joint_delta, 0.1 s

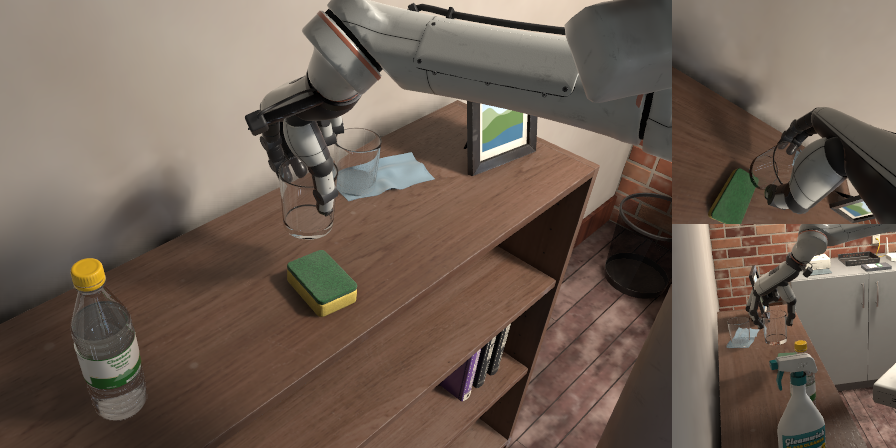R joints -58 -3 99 -45 66 14, 411 420 1107, 8 -14 -99, 85 53 -1, 68, tips 21 20 177, 34 109 178, 9 110 178, -14 60 80, -31 60 72. Torso joints 423. Camera -340 378 1631, 79 0 -62, 3 -100 3

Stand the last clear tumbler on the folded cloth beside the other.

R567503480547477419485t501522497i499489499m500489498r500500500l501500500
